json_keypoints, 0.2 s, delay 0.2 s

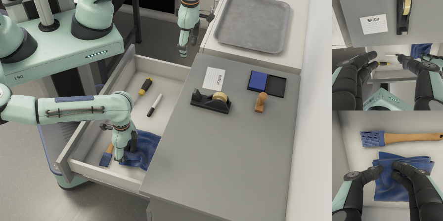R 566 97 36, 0 0 -100, -71 71 0, 20, tips 0 -22 176, 15 20 178, -15 20 178. L 431 416 341, 0 0 -100, 71 -70 0, 52, tips 0 38 176, 15 -37 178, -15 -37 178. Camera 1215 -55 1094, -56 28 -78, 44 90 0
{"right": {"points": [565.6, 96.9, 156.0, 580.1, 83.0, 36.0, 552.0, 111.2, 35.9], "thumb": [0.0, -21.9, 176.3], "index": [15.2, 20.3, 178.1], "middle": [-15.2, 20.4, 178.1]}, "left": {"points": [430.2, 416.3, 461.5, 456.4, 390.6, 341.6, 404.9, 441.6, 341.4], "thumb": [0.0, 38.2, 176.4], "index": [15.2, -36.8, 177.9], "middle": [-15.2, -36.7, 178.1]}}

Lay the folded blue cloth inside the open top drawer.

{"right": {"points": [565.6, 97.0, 155.4, 576.0, 87.2, 35.5, 556.2, 107.0, 35.4], "thumb": [0.0, -15.5, 176.4], "index": [15.2, 13.2, 178.2], "middle": [-15.2, 12.8, 178.2]}, "left": {"points": [430.4, 416.3, 461.5, 456.6, 390.5, 341.6, 404.9, 441.7, 341.4], "thumb": [0.0, 38.7, 176.3], "index": [15.2, -36.6, 177.8], "middle": [-15.2, -37.3, 178.1]}}
